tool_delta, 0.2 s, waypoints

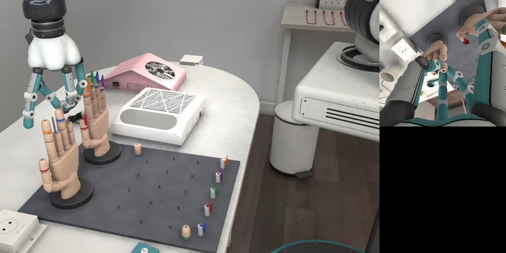R -271 367 742, 1 100 0, 98 -1 -19, 10, tips 0 -13 145, 89 -29 145, 8 11 147, -6 10 145, -89 -29 146. Camera 598, 0 50 87, 100 1 0

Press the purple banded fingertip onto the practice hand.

R500501503500500500490t500521486i499500501m491479485r508486491l501500499
